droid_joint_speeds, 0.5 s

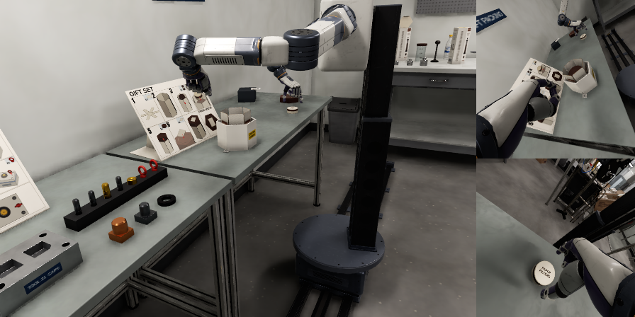R joints 66 76 -102 114 -81 83 50, 268 -356 889, 0 -1 -100, -96 27 0, 58, tips 15 -3 124, 15 96 125, 6 44 74, -10 41 66, -22 39 60. L joints 58 73 -55 73 -53 85 97, 503 441 1071, 3 -17 -99, -17 97 -17, 0, tips 33 -78 94, 29 -109 121, 5 -40 64, -10 -38 59, -22 -37 55. Torso joints 791. Base. Camera 114 1513 1327, 23 -89 -39, -97 -23 -5

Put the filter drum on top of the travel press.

[-0.10, -0.13, -0.04, -0.17, -0.03, -0.11, -0.08, 0.39, 0.000, 0.000, 0.000, 0.000, 0.000, 0.000, 0.000, 0.000, 0.000, 0.000, 0.000, 0.000, 0.000, 0.000, 0.000, 0.03, 0.01, 0.00, 0.01, 0.00, 0.02, 0.02, 1.00, 0.000, 0.000, 0.000, 0.000, 0.000, 0.000, 0.000, 0.000, 0.000, 0.000, 0.000, 0.000, 0.000, 0.000, 0.000, -0.014, 0.000, 0.000, 0.000]
